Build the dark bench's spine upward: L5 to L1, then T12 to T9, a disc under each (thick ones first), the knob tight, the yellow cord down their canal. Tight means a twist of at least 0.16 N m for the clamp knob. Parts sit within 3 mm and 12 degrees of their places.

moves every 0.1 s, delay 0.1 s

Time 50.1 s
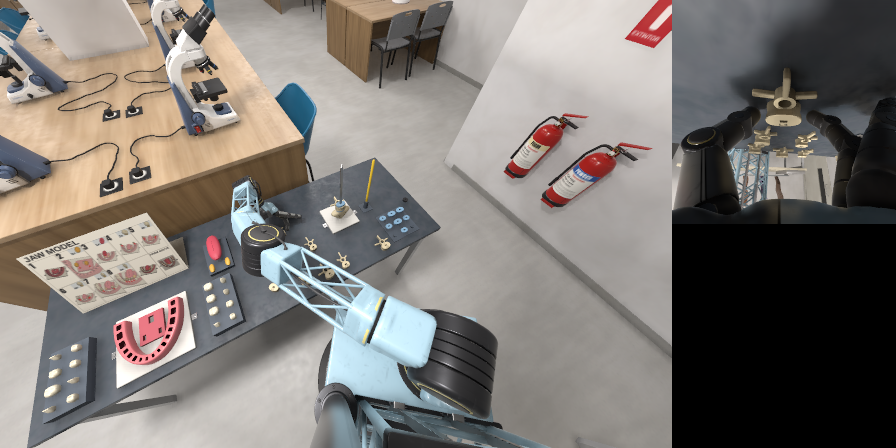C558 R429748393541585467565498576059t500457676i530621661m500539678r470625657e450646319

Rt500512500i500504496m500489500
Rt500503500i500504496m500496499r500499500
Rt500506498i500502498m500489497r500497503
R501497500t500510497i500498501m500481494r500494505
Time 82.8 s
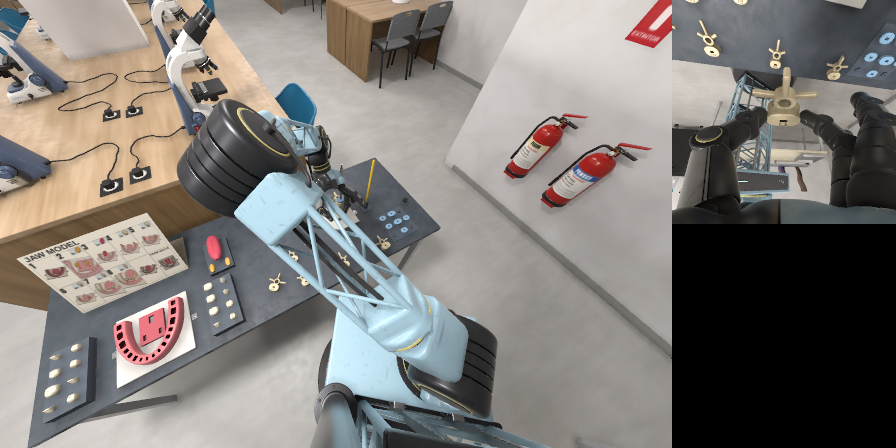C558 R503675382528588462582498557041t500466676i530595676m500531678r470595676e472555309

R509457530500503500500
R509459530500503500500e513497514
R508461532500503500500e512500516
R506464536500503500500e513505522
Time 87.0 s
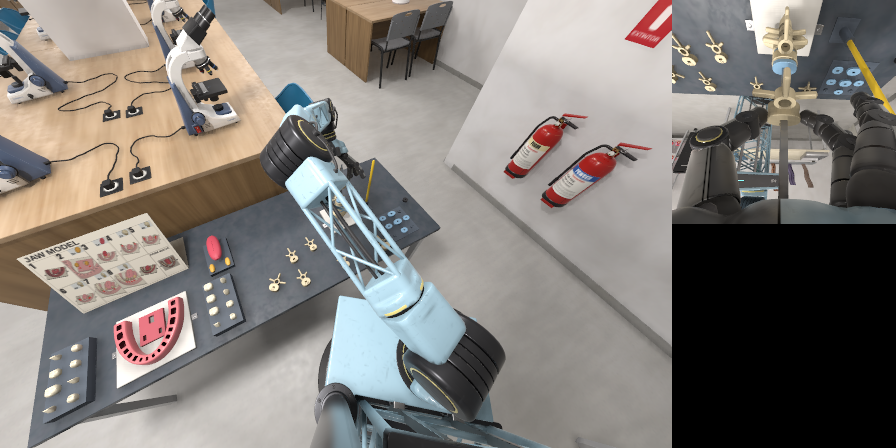C558 R504690420526586457587498549041t500466676i530595676m500531678r470595676e480587343

R500534500
R501528500
R501522500
R501514500
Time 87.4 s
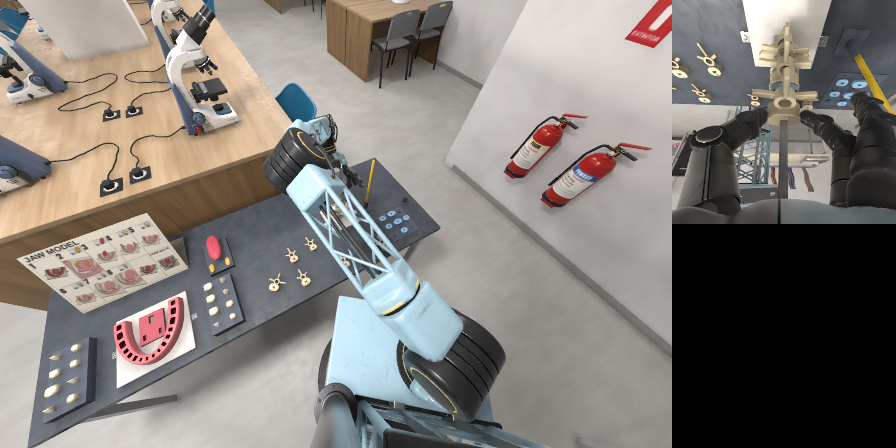C558 R505703421526586457587498549041t500466676i530595676m500531678r470595676e479594346

R501508500
hold
hold
hold
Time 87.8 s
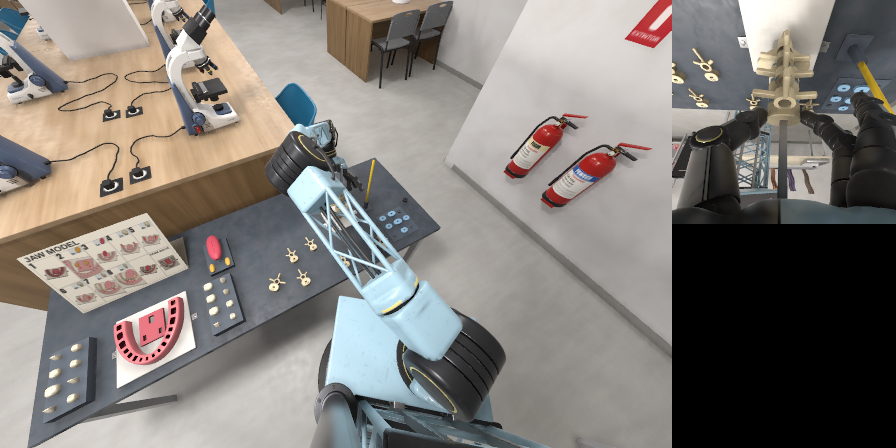C558 R505705421526587457587498549041t500466676i530595676m500531678r470595676e479595346

Rt500507499m500490498
R500499500t500501500m500499500
Rt500499500m500501500
hold
Rt500499500m500500499
Rm500501500
Rt500495500i500502499m500505500r500502499
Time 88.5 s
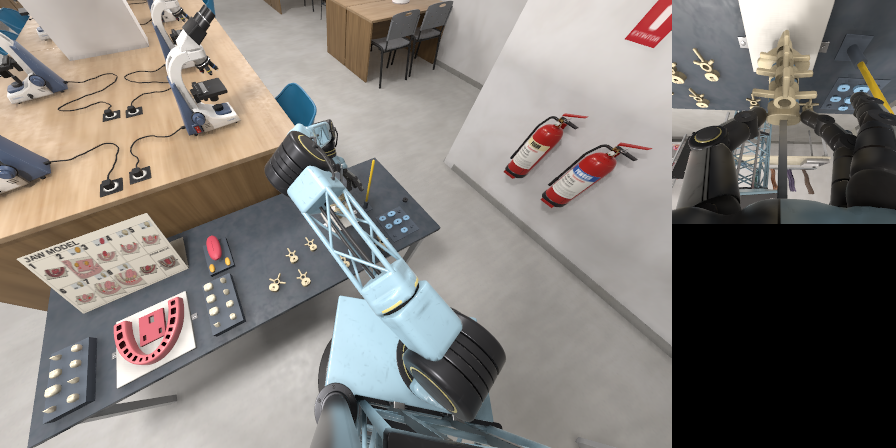C558 R505705421526587457587498549046t500464676i530595676m500533678r470595676e479595346

Rt500490499i500515492m500509500r500515492
Rt500489499i500519489m500510500r500517491
Rt500493500i500519488r500516490
Ri500516489r500515489
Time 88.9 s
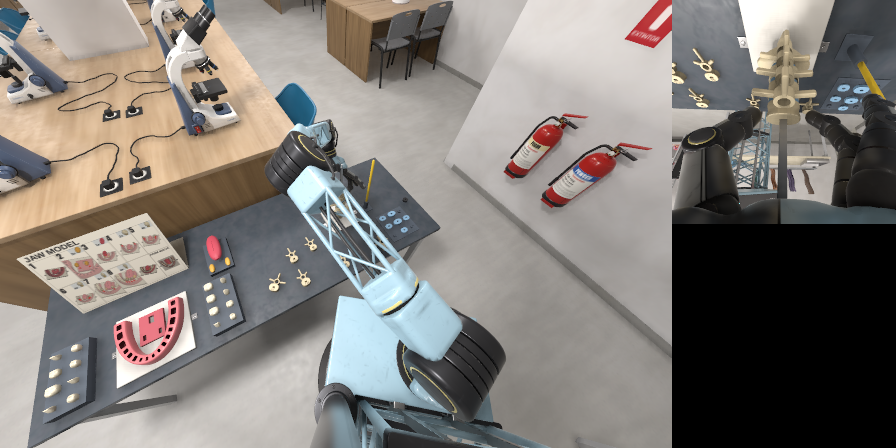C558 R505705421526587457587498549066t500454676i530614665m500543678r470613666e479595346

R500499501i500511491r500513490
R498496504i500507494
R496491509i500504497
R493486517500501500500
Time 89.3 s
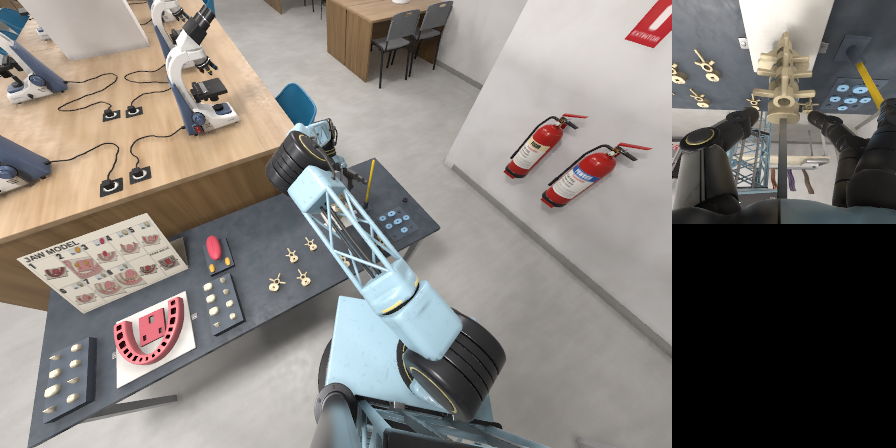C558 R504703423526587457587498549067t500453676i530624658m500544678r470623658e480595347

R491483525r500501499
R495485535501504501500e521517521
R503489543503507502500e530523528
R518497543503510502500
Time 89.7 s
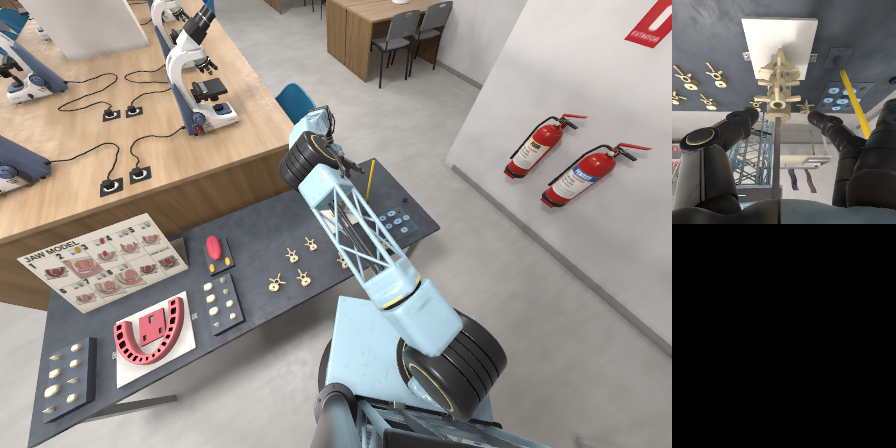C558 R502696439522588458591497542067t500453676i530625657m500544678r470624657e489601356

R532505539503513502500
R540511530503515502500
R544514522503515501500
R546518515502515501500
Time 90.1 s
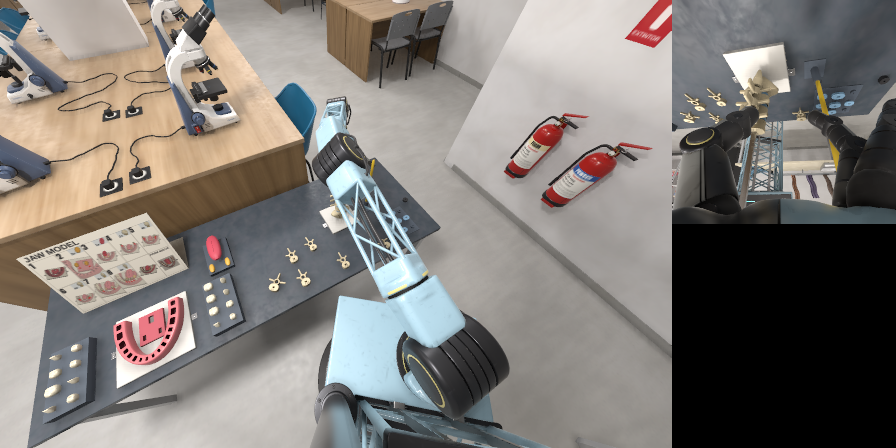C558 R519701452512590458598497522067t500453676i530625657m500544678r470624657e507611368

R548520511502516501500
R549522506501516500500
R548522500500516500500e526511510
R546523494499516500500
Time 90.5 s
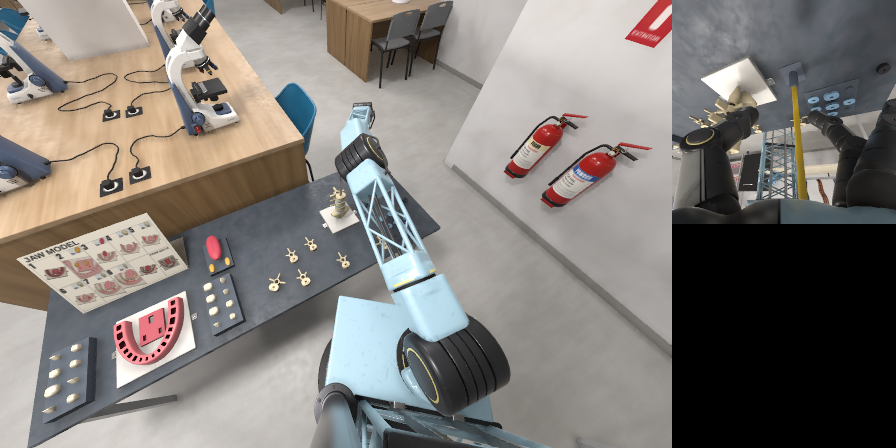C558 R539711453501590456600497498067t500453676i530625657m500544678r470624657e521616373

R545524489499516500500
R544524484499515500500
R543523480498515500500
R540523476497516500500
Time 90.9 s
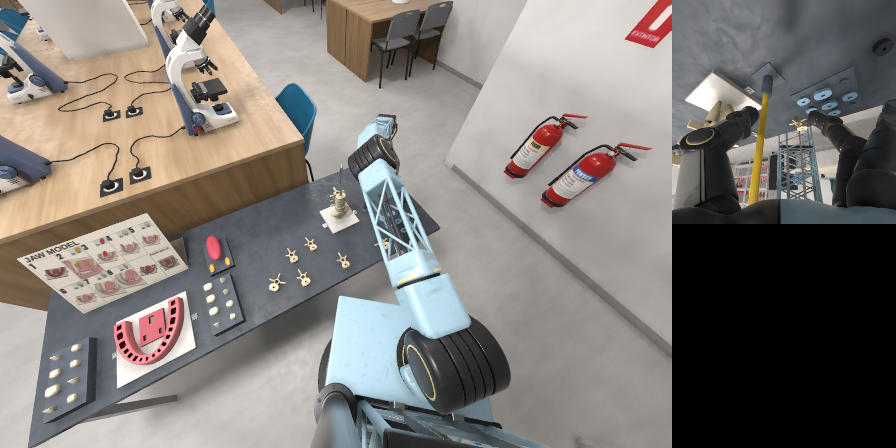C558 R556720447492589454597497477067t500453676i530625657m500544678r470624657e529617376

R536523473497516500500e511501502
R532524468497515501500e507499500
R528524465498514501500e506497501
R522521468498511501500
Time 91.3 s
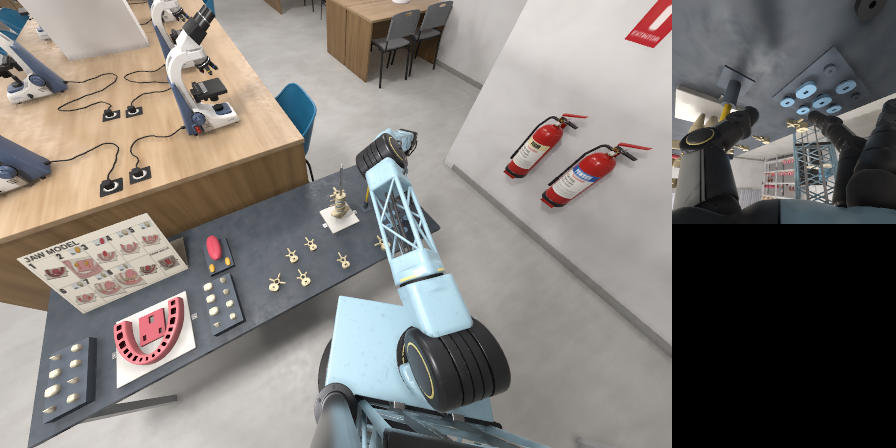C558 R570731434480587454589498455067t500453676i530625657m500544678r470624657e534616376

R515517474498508500500
R508512483499505500500
R504508491499503500500
R502504496
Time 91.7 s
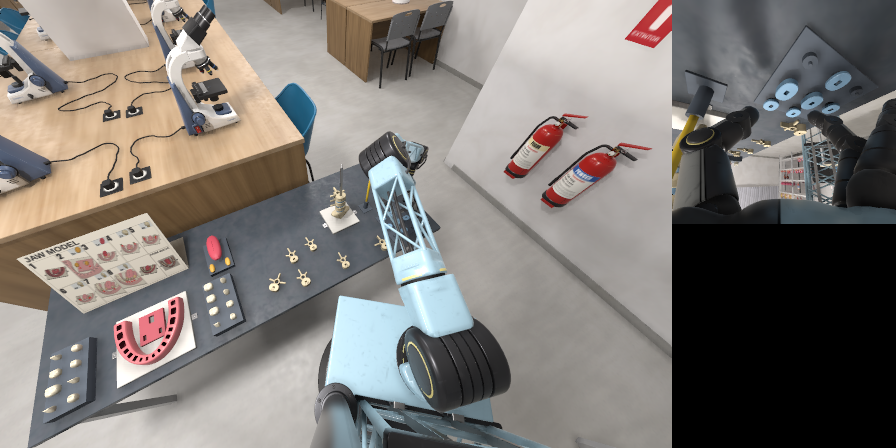C558 R574737426474585455585497447067t500453676i530625657m500544678r470624657e535616377

hold
hold
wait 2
R500504499t500503500m500497500
R500509499t500507500m500494500
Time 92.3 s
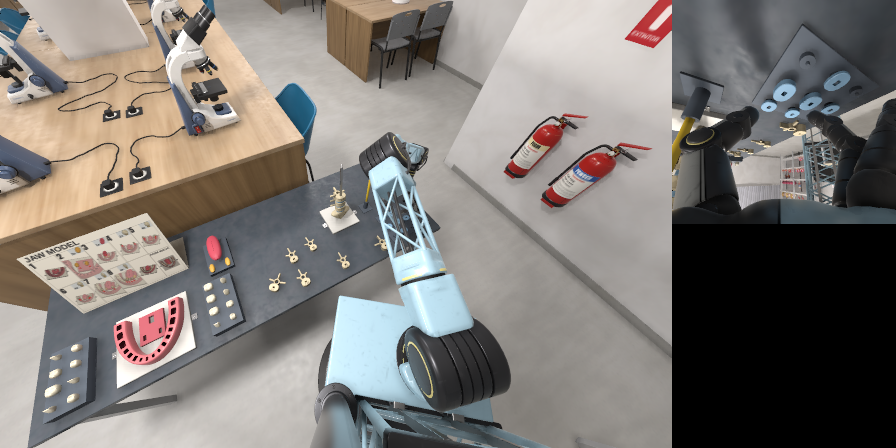C558 R574737426475585454585497447066t500454676i530625657m500543678r470624657e535617377

R501513499t500510500m500490500
R501514500t500501500m500498500
R500515500t500506499i500498501m500492499r500497503
R499516500501499499500t500502500i500500499m500498500r500501500
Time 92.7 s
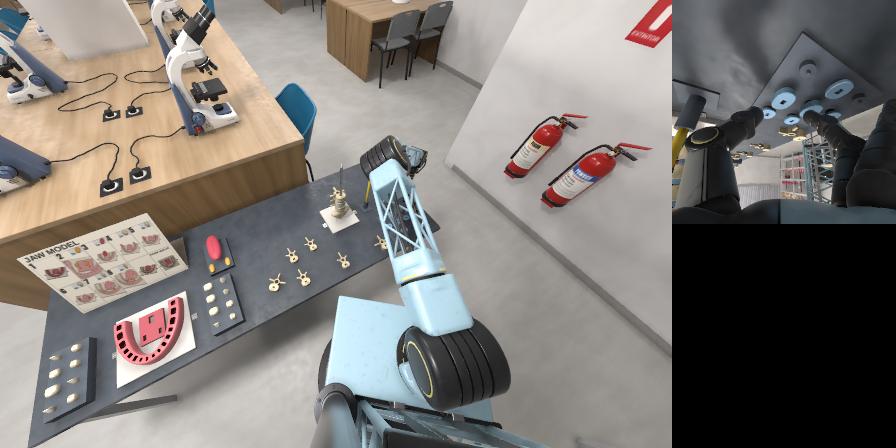C558 R575744425475585454585497447054t500460676i530624658m500537678r470624657e537621377

R499512500t500505500i500501499m500496500e498509501
R499507500500500500500t500502500m500497500r500501499e498508500
Rt500507499i500497503m500489498r500497502
R501501500t500502500i500500501m500499500r500501499
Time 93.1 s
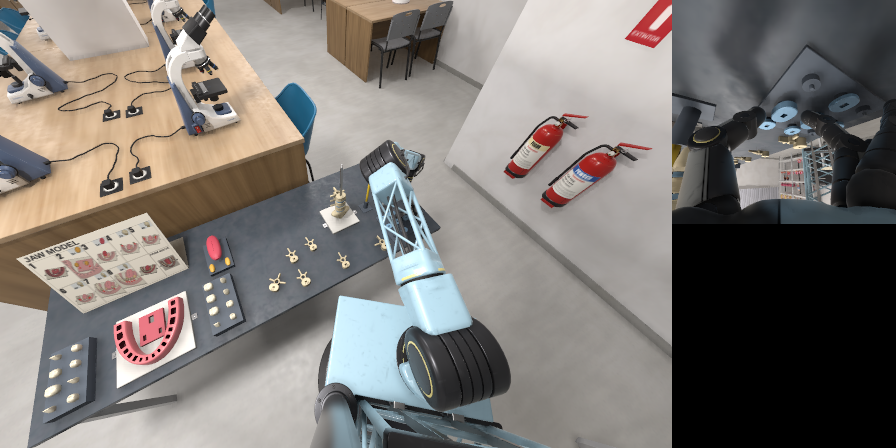C558 R574747425476585454585496448043t500464676i530624657m500530677r470623659e536624377

Rt500505499i500498502m500494499r500501499
Rt500499500i500501499m500505501
Rm500504501r500505496
Rt500498501i500503497
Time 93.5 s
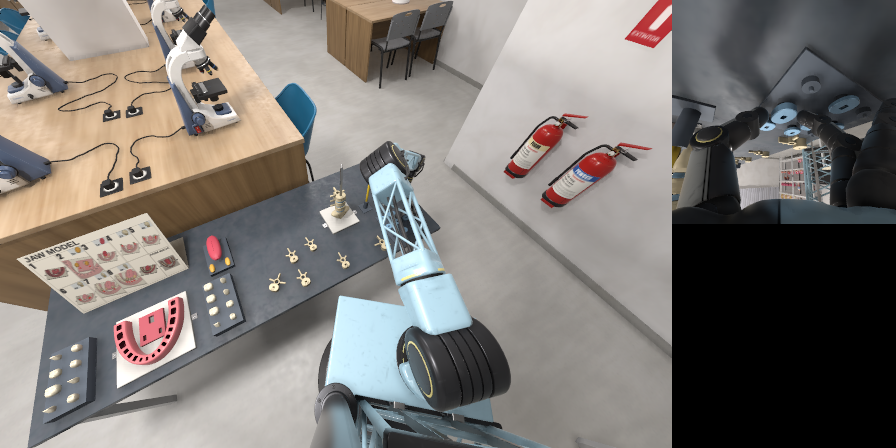C558 R575747426476586454585497448039t500467675i530622660m500529677r470621660e536624378

Ri500504496r500503497
hold
Rt500501500i500503497m500499500
R499500500t500505500m500495500
Rt500508500m500492500
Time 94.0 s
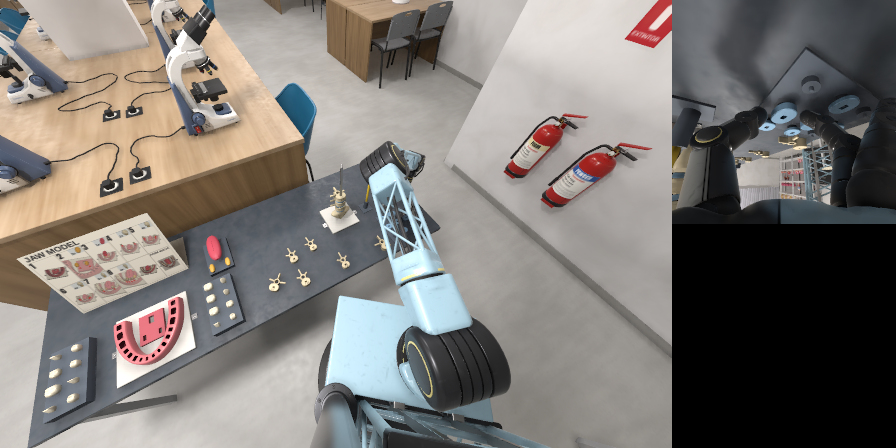C558 R575747426476586454585497448043t500465676i530621660m500532678r470625657e536624378

Rt500511500m500489500
Rm500493500
Rt500503499i500503497m500495498r500498502
Rt500507497i500499500m500487495r500493506
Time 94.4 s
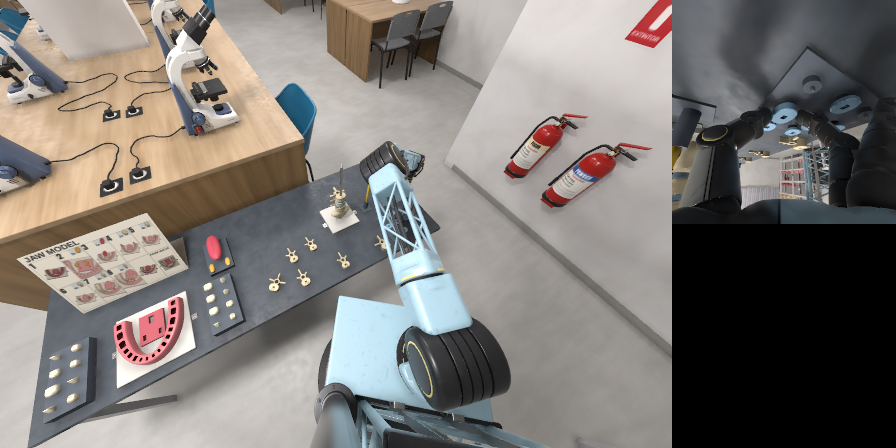C558 R574747426476586454585497448029t500473677i530621661m500525679r470625657e536624378

R500497500t500512495i500496503m500479492
R499492500i500494505m500481493r500492506
R500484500t500514495i500495504m500480493r500492506
R500477500i500497502r500492506
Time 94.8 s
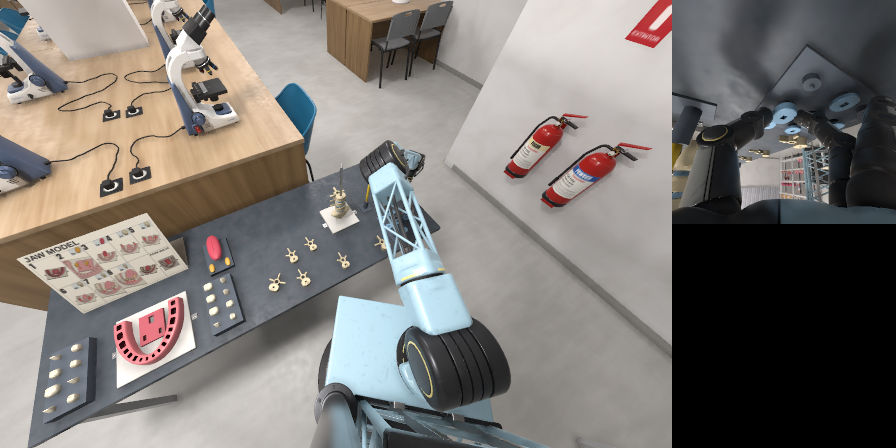C558 R574745425476586454585497448027t500473676i530612667m500523677r470617664e536621377

R501473501t500513496i500497502r500492505
R501474500r500492505
R501481500i500497502r500492505
R500489500r500492505
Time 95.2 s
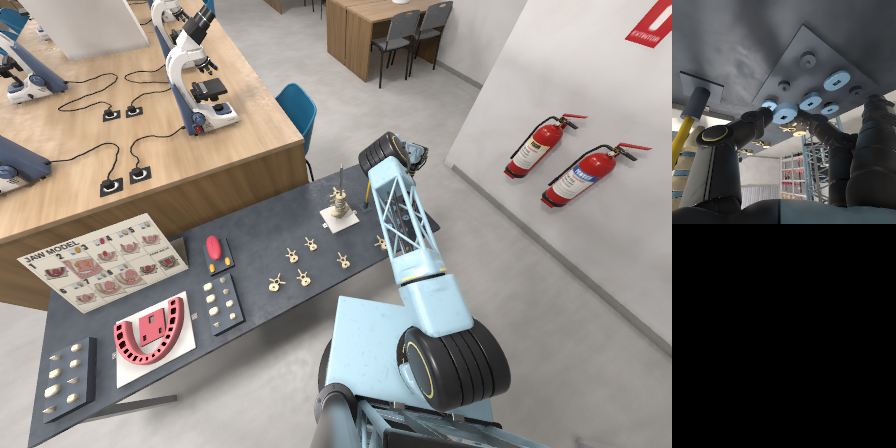C558 R574734426476586455585497448027t500473675i530609670m500523677r470606671e534614376

R500495500r500492504
hold
Rr500496502
Rr500496502
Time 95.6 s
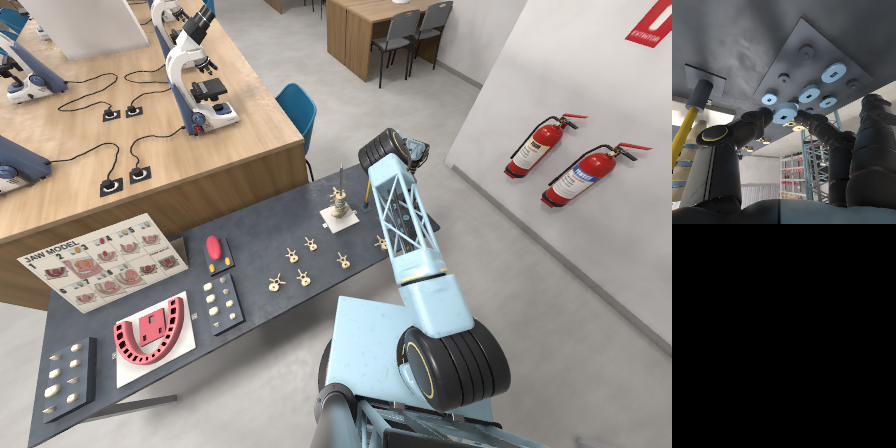C558 R574732426476586454585497448027t500473675i530607671m500523677r470596676e534613376

hold
hold
R494490497e491492497
R487479495e484482494
R481468492501500500500e478471490
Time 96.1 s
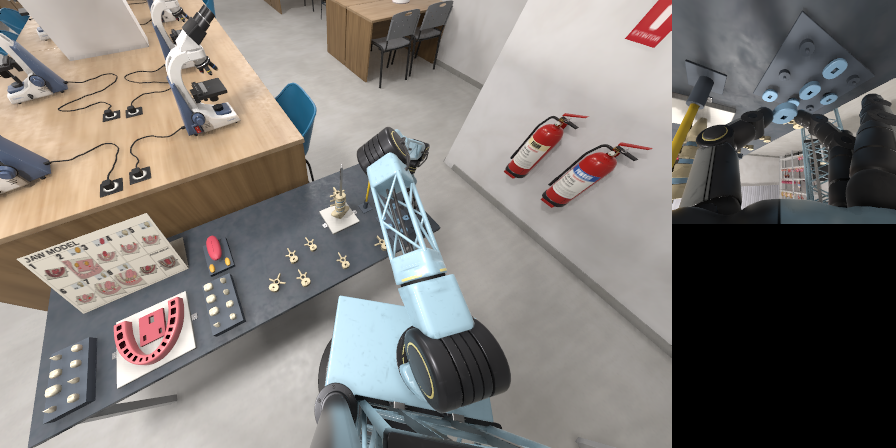C558 R571727424475586455585497448027t500473675i530607671m500523677r470595677e531609375

R480462489501501500500e476465487
R479457483e474460483
R478455480500501499500e473458480
R477454481e474459478
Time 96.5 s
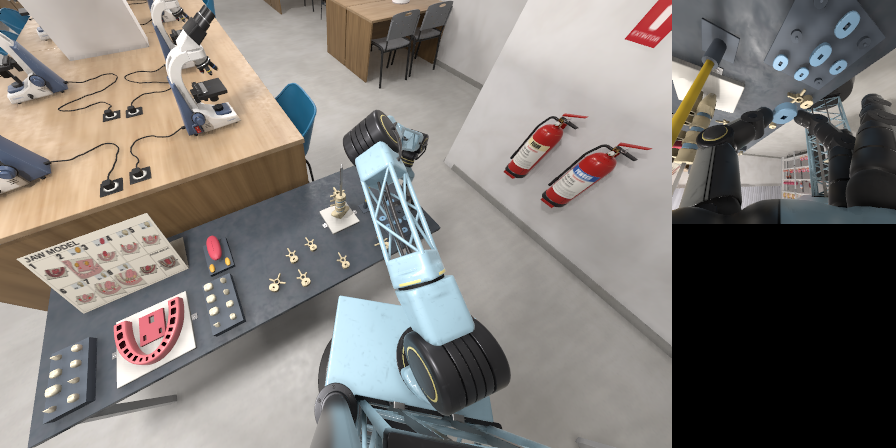C558 R563711418475587457584497446027t500473675i530607671m500523677r470595677e520592368

R477453484e477462477
R475454488499500500500e480466477
R472455493e481469477
R470455497499501499500
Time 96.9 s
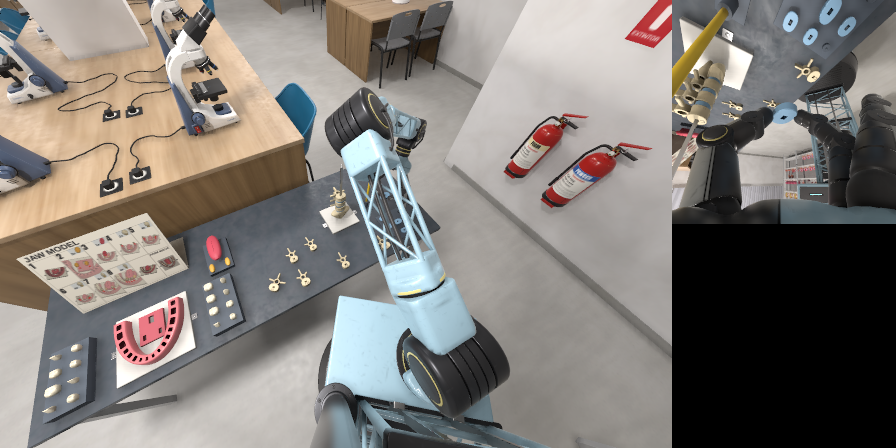C558 R550688412475587458584497445027t500473675i530607671m500523677r470595677e511576358

R469456500
R469457505
R468458510499501501500e492485486
R468460514e494489490
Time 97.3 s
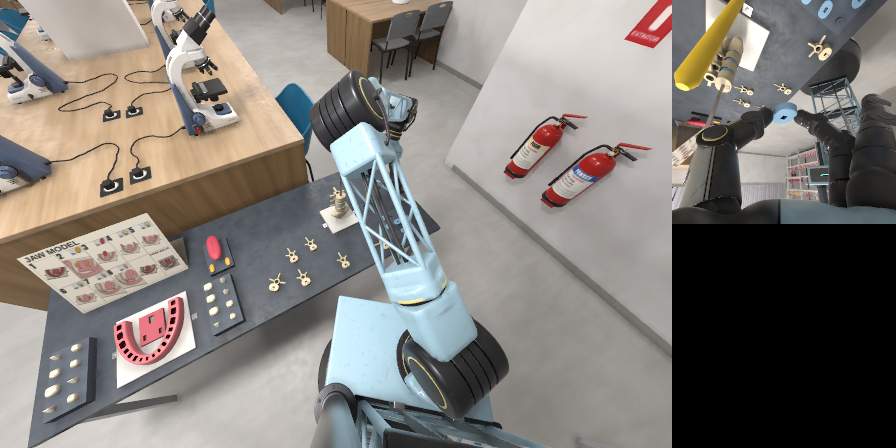C558 R538672414476587458583496444027t500473675i530607671m500523677r470595677e506566349

R467461516499501501500e496492492
R465461516499502501500e497493493
R461464514e496495494
R457472510499501502500e493496493
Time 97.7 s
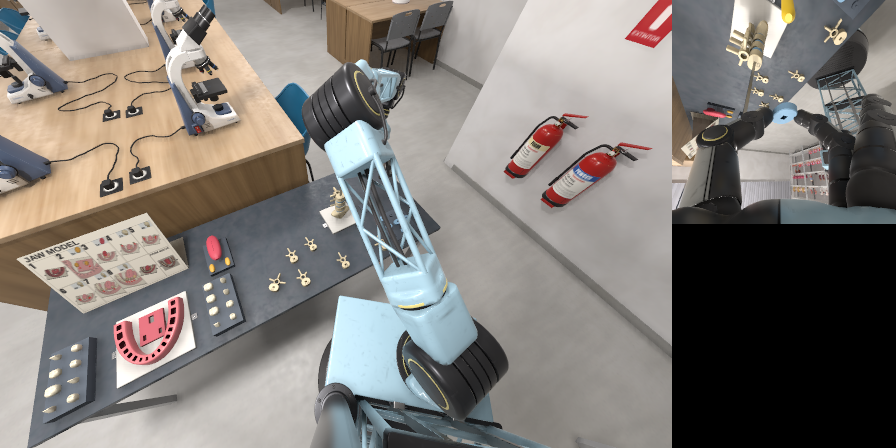C558 R522655421475587457582496443027t500473675i530607671m500523677r470595677e503562345

R456482505e490498493
R466496500499500501500
R477506496
R488508496
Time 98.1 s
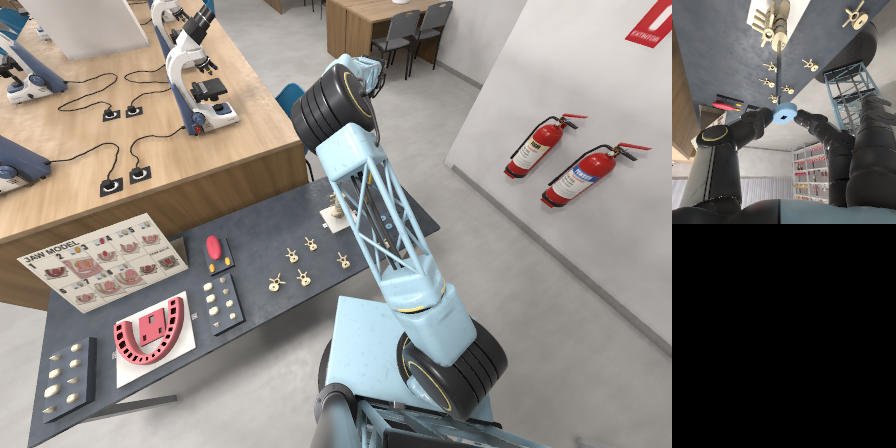C558 R507652421474586456582496443027t500473675i530607671m500523677r470595677e499563342

R495505497
R499502498
R500501499
hold
